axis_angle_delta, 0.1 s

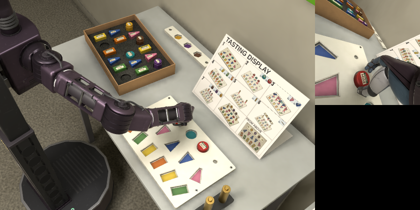R 417 -469 30, 2 2 -100, 82 57 2, 47, tips 12 10 104, 20 70 106, 6 70 105, -8 36 47, -18 35 43. Base. Camera -200 -978 1119, 43 45 -78, 73 -69 0

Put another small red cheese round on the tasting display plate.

position: 0.1 1.0 3.5; rotation: 0.06 0.01 -1.00 1.0; gripper: 5.7; thumb: 0.0 -0.5 0.0; index: 0.0 0.4 0.0; middle: 0.0 0.4 0.0; ring: 0.0 -0.2 0.5; little: 0.0 -0.1 0.4
base: 0.0 0.0 0.0
